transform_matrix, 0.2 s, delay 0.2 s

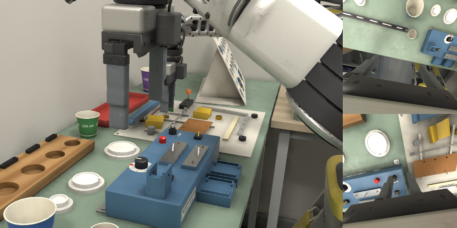R 432 -117 946, 0 0 -100, 0 -100 0, 36. L 302 393 1112, 0 0 -100, 0 -100 0, 110. Base. Camera 122 837 1261, 28 -90 -32, -95 -31 4
right matrix: 1.000 0.003 -0.005 0.432 0.003 -1.000 0.003 -0.117 -0.005 -0.003 -1.000 0.946; gripper: 0.036
left matrix: 1.000 0.001 0.000 0.302 0.001 -1.000 -0.001 0.393 0.000 0.001 -1.000 1.112; gripper: 0.110
base: 0.000 0.000 0.000

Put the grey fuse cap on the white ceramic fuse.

right matrix: 1.000 0.000 -0.002 0.487 0.000 -1.000 0.002 -0.175 -0.002 -0.002 -1.000 0.936
left matrix: 1.000 0.001 0.000 0.303 0.001 -1.000 -0.001 0.393 0.000 0.001 -1.000 1.112
